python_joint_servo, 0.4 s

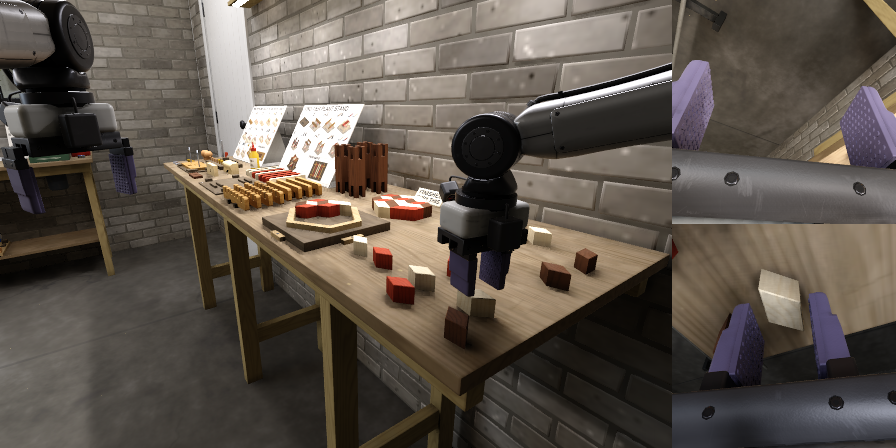R joints -46 -9 -6 121 -11 -75 37, 103 -167 49, 0 0 -100, -59 -80 0, 36. L joints 39 19 -54 85 41 -96 48, 517 106 178, 0 0 -100, 0 -100 0, 94. Torso joints 775. Base. Camera 0 294 274, 55 -78 -31, -82 -57 -3
right.servo_j([-0.804, -0.153, -0.098, 2.111, -0.185, -1.315, 0.640])
right.gripper.move(0.036)
left.servo_j([0.680, 0.334, -0.947, 1.485, 0.724, -1.668, 0.833])
left.gripper.move(0.094)
torso.move(0.775)
base.move(0.000, 0.000, 0.000)

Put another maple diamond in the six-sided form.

right.servo_j([-0.793, -0.151, -0.092, 2.067, -0.181, -1.281, 0.644])
